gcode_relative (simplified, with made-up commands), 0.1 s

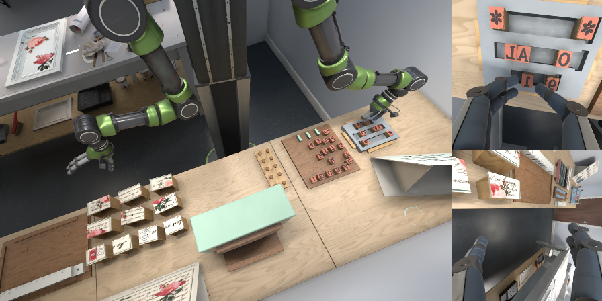R 217 -594 1083, 26 -72 -65, 22 -61 76, 126, tips 0 -75 146, 12 74 147, -12 74 147. L 115 692 917, 0 9 -100, 21 -97 -9, 26, tips 0 22 146, 12 -21 147, -12 -21 147. Base. Camera 611 -22 1799, -46 -2 -89, 15 98 -10

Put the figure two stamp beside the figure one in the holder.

T2 G91 G1 X0.8 Y-4.0 Z-0.1 A2.6 B0.4 C1.6 S32.1
